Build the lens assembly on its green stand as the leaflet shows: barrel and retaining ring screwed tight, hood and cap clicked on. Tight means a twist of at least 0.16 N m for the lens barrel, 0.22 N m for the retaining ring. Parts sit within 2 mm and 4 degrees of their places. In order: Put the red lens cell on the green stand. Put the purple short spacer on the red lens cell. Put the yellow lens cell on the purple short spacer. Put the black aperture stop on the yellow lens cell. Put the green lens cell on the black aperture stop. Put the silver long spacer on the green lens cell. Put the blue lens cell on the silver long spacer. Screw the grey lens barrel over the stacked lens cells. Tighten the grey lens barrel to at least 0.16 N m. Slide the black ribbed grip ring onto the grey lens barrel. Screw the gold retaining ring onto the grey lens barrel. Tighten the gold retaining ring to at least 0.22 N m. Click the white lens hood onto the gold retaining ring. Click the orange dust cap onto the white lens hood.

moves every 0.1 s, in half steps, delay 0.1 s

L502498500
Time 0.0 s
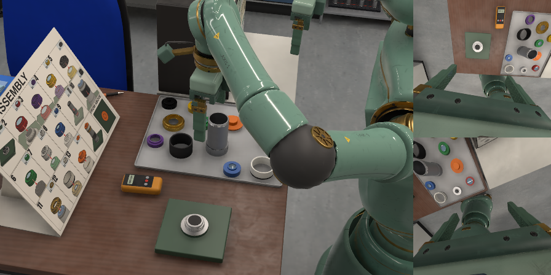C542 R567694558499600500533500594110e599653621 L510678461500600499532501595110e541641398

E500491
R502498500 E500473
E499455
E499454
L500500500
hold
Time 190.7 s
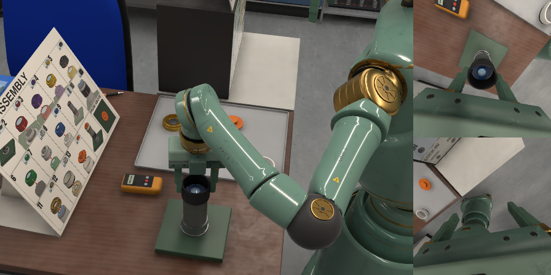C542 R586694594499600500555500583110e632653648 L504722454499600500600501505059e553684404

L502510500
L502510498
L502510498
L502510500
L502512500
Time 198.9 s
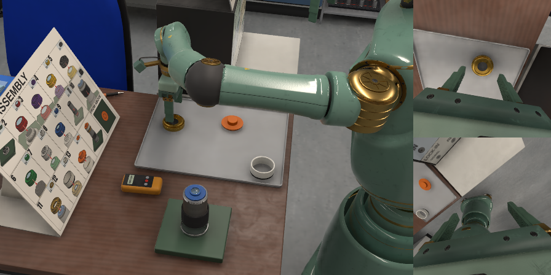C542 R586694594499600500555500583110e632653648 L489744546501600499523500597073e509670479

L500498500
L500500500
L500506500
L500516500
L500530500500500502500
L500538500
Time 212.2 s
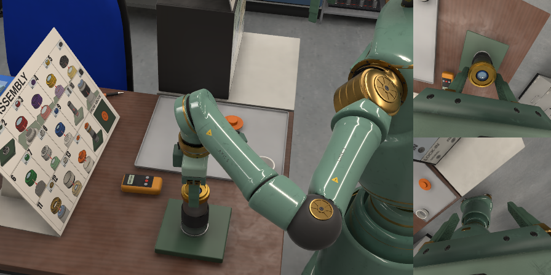C542 R586694594499600500555500583110e632653648 L503724455500600501483500402058e553684404

L500500500500556500500
L500500500500558500500
L500502500500558500500
L500502500500558500500
L500500500500558500500
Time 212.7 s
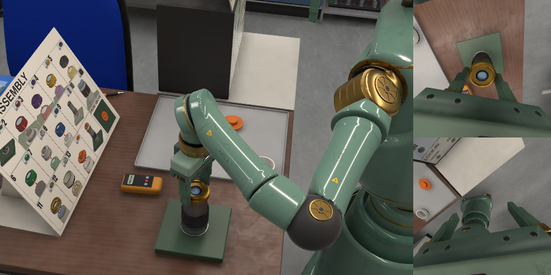C542 R586694594499600500555500583110e632653648 L503724456500600501430500429058e552685404

L500500500500558500500
L500502500500556500500
L500502500500558500500
L500500500500558500500
L500500500500552500500
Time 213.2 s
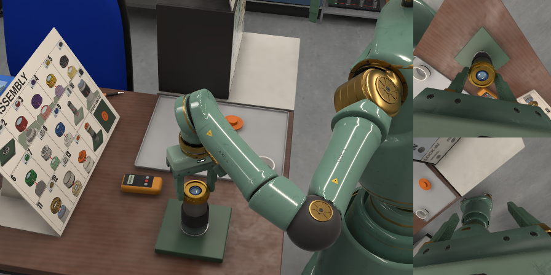C542 R586694594499600500555500583110e632653648 L503724456500600500404500471058e552685404

L500502500500544500500
L500502500500532500500
L500500498500520500500
L500500500500510500500
hold
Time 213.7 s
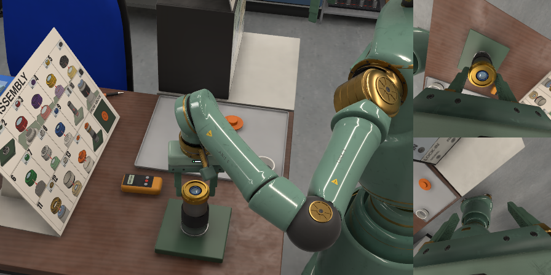C542 R586694594499600500555500583110e632653648 L503724456500600500400500497058e553686404

hold
hold
L498502500500500500514
L498502500500500500510
hold
hold
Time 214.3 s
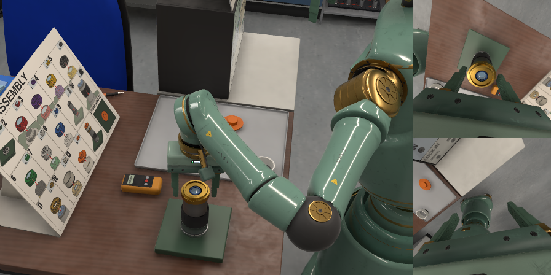C542 R586694594499600500555500583110e632653648 L503725456501600500400501498068e552686405

L502498498500490500500
L502498498500474500500
L500498498500450500500
L500498498500418500500e500496500
L500500500502398500500
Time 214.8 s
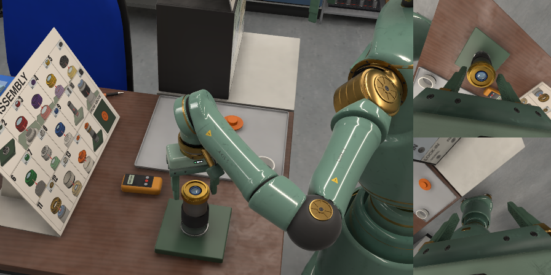C542 R586694594499600500555500583110e632653648 L503724455501600500408501460068e553685404

L500500500502392500500
L502500498500392500500e500492500
L502498500500392500500
L500498500500392500500
L500500500500394500500e498490502
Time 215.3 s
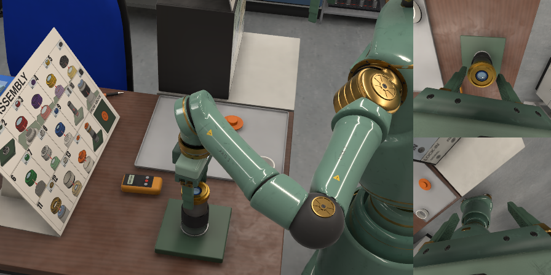C542 R586694594499600500555500583110e632653648 L503724455499600501487501401068e553682404

L502500500500394500500
L502500500500392500500
L500500500500392498500e500494500
L500498498500394500500
L500498498500392500500
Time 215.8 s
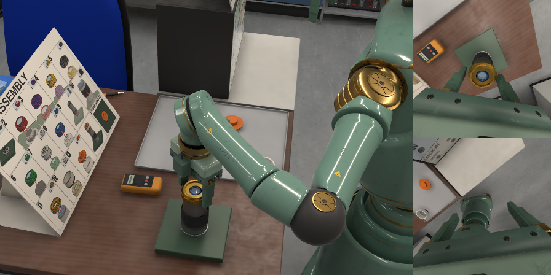C542 R586694594499600500555500583110e632653648 L503724454499600500583501445068e553680403

L502500498500392500500e500494500
L502500500500392500500
L500498500500392500500
L500498500500392498500e498494498
L502498498500392498500
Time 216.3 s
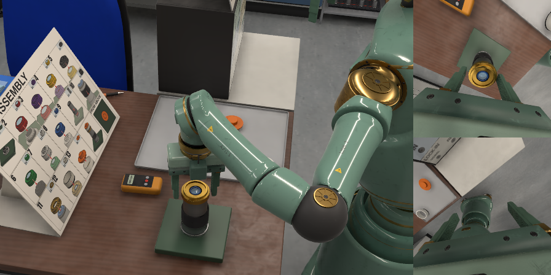C542 R586694594499600500555500583110e632653648 L504724455500600500590500543068e553678403

L500500500500394500500
L500500500500394500500e500494500
L502498502500392500500
L500498500500392500500
L500500500500392500500e500498498
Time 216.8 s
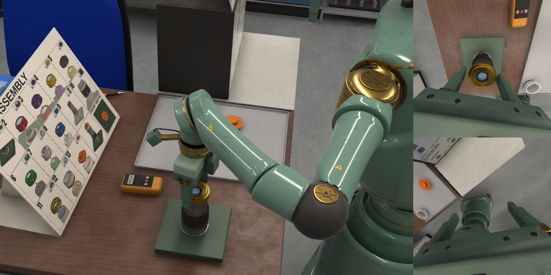C542 R586694594499600500555500583110e632653648 L504725455500600499510501599068e553675403

L500498500502392500500
L500498500502394500500
L502500500500396500500
L502498500500416500500
L502498500500448500500e498502502
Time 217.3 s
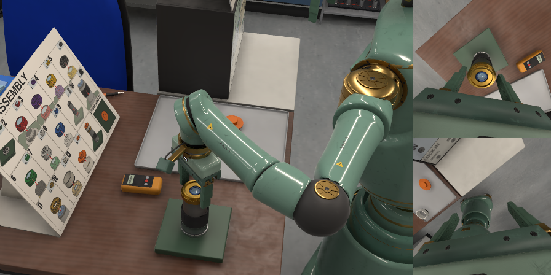C542 R586694594499600500555500583110e632653648 L503724456500600500432500573068e554673403

L500500498500474500500
L500500500
hold
L502498500500500500500
hold
hold
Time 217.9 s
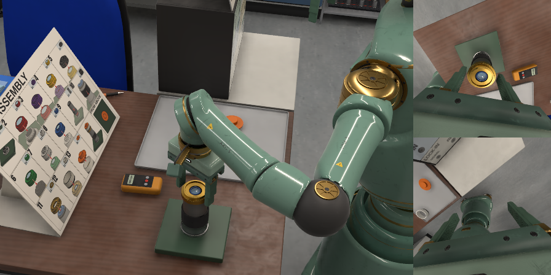C542 R586694594499600500555500583110e632653648 L503724456501600500424500565068e554674403

L500500500500500500496
hold
L500500500500500500496
hold
L502498500500500500496
hold
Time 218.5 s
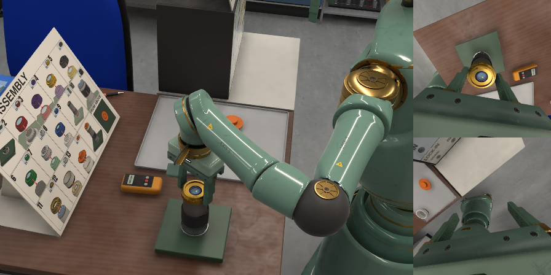C542 R586694594499600500555500583110e632653648 L504725455501600500424501565059e554674403

L500498500500500500496
hold
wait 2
L500498502500506500500
L500500502500518500500
L500502502500530500500
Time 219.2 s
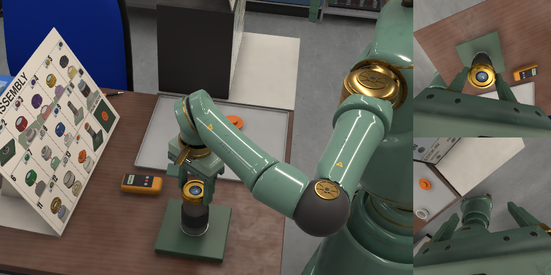C542 R586694594499600500555500583110e632653648 L504725455501600500426501567059e553674403

L500502500500544500500
L500504500500552500500
L500502500500552500500
L500502500500552500500
L500502500500554500500
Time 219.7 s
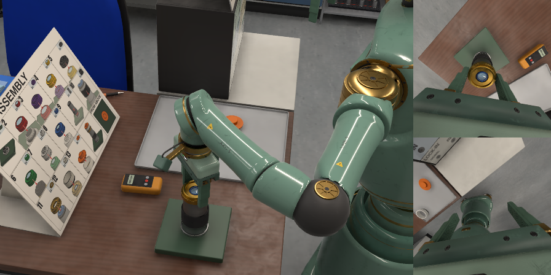C542 R586694594499600500555500583110e632653648 L504725455501600499465501594059e553674403

L500502500500554500500
L500502500500554500500
L500502500500554500500
L500502500500554500500
L500502500500554500500
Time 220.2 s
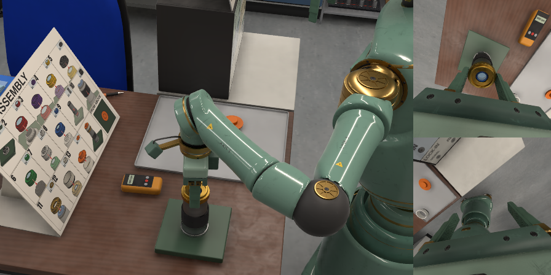C542 R586694594499600500555500583110e632653648 L504725455500600499510501599059e553674403

L500502500500552500500
L500502500500552500500
L500502498500554500500
L500502498500554500500
L500502498500554500500
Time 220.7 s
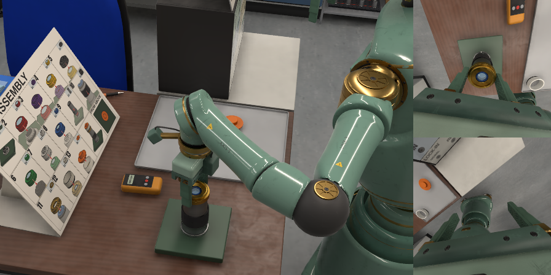C542 R586694594499600500555500583110e632653648 L504725455500600499560501580059e553674403

L500502498500554500500
L500502498500554500500
L500504498500554500500
L500502498500554500500
L500502498500552500500
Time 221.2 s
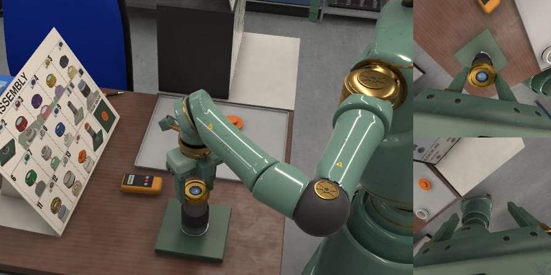C542 R586694594499600500555500583110e632653648 L504725455500600500591500541058e553674403

L498502498500552500500
L498502498500554500500
L498502498500554500500
L498502498500554502500
L498502498500552502500
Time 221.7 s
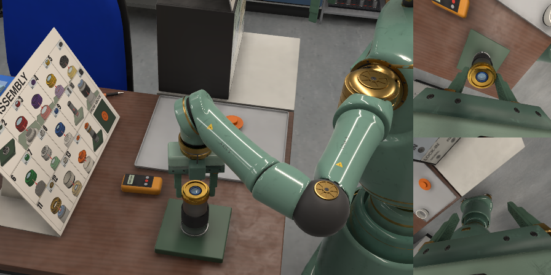C542 R586694594499600500555500583110e632653648 L504725455500600500600500497058e553674403

L498502498500552502500
L498502498500554502500
L497502497500554502500
L497502497500554502500
L497502497500554502500
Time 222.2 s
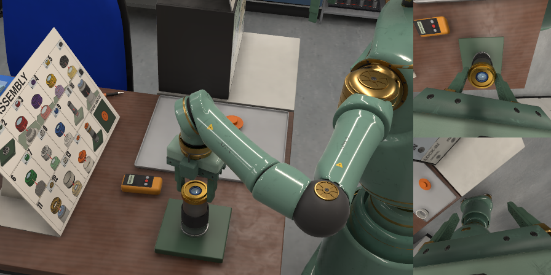C542 R586694594499600500555500583110e632653648 L503725455500600500586501450058e553674403

L497502497500554502500
L497502497500552502500
L497502497500552502500
L497504497500554502500
L497502497500554502500
